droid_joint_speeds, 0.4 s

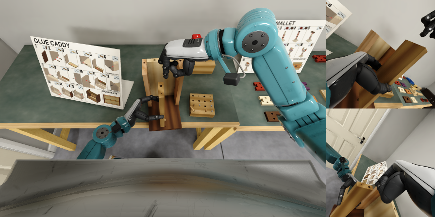R joints 42 27 -36 125 68 -74 -3, 376 -11 1153, 3 34 -94, 34 88 33, 0, tips 21 44 80, 18 48 124, 6 44 75. L joints -13 14 -20 104 96 -27 -6, 357 12 983, 6 -99 -11, -100 -6 -1, 53, tips 15 -12 124, 20 -80 125, 4 -80 126. Torso joints 435. Base. Head 0 62. Camera 96 0 1473, 47 0 -88, 0 -100 0

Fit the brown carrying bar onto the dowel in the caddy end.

[0.00, 0.00, 0.00, 0.00, 0.00, 0.00, 0.00, 1.00, 0.000, 0.000, 0.000, 0.000, 0.000, 0.000, 0.000, 0.000, 0.000, 0.02, -0.06, 0.00, -0.09, 0.04, -0.02, -0.11, 0.60, -0.004, 0.000, 0.000, 0.000, 0.000, 0.000, 0.000, 0.000, 0.000, 0.000, 0.000, 0.000, 0.000, 0.00, 0.00]
